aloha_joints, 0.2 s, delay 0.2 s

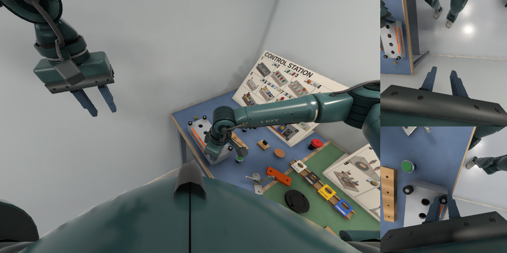R joints 83 31 -108 112 -105 72 -154, 371 -97 934, 0 -1 -100, -84 54 -1, 18. L joints -28 136 40 121 -54 73 -108, 361 215 1194, 0 0 -100, -34 94 0, 33. Torso joints 507. Base. Head 0 50. Camera 105 -1 1430, 64 0 -77, 0 -100 0
[-0.492, 2.374, 0.704, 2.110, -0.939, 1.277, -1.879, 0.30, 1.440, 0.549, -1.893, 1.948, -1.830, 1.263, -2.685, 0.16, 0.507, 0.000, 0.000, 0.000, -0.001, 0.874]

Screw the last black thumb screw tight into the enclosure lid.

[-0.494, 2.376, 0.705, 2.108, -0.938, 1.277, -1.880, 0.30, 1.435, 0.563, -1.898, 1.957, -1.845, 1.250, -2.686, 0.00, 0.506, 0.000, 0.000, 0.000, -0.003, 0.872]
